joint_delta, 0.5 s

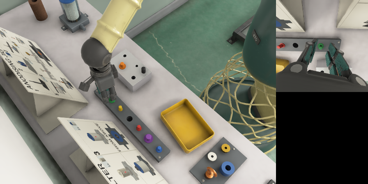R joints 131 -8 31 80 -22 -56 23, 798 131 84, 0 -1 -100, 30 -95 0, 36. Torso joints 479. Camera 743 599 868, -6 -50 -86, -99 15 -1

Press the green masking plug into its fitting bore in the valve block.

R497499499500499506500500
